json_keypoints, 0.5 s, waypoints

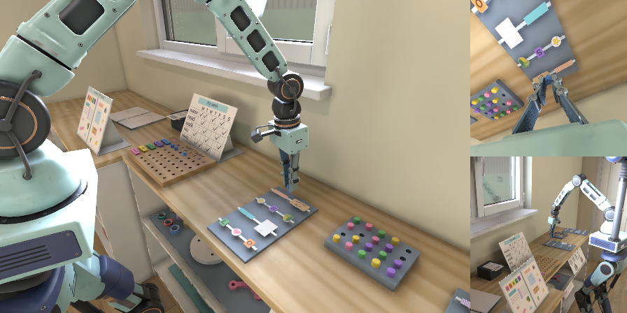R 584 52 851, 14 0 -99, -4 100 -1, 15. Base. Camera 204 -481 1281, 33 82 -48, 92 -38 -2
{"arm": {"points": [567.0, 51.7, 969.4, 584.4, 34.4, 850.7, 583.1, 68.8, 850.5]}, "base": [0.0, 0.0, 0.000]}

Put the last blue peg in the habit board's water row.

{"arm": {"points": [471.4, 215.2, 972.1, 492.8, 214.3, 853.2, 478.0, 238.7, 853.8]}, "base": [-0.1, 0.1, 0.000]}
